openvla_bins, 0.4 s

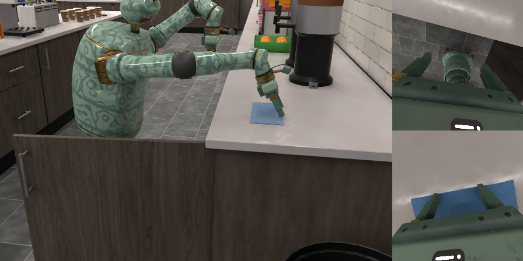R 316 -81 1462, 46 84 27, -16 38 -91, 85. L 68 -299 1716, -1 93 38, -16 37 -91, 110. Camera 1366, 1 -93 -38

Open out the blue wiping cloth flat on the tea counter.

128 132 129 128 128 128 198 128 128 128 128 128 128 255
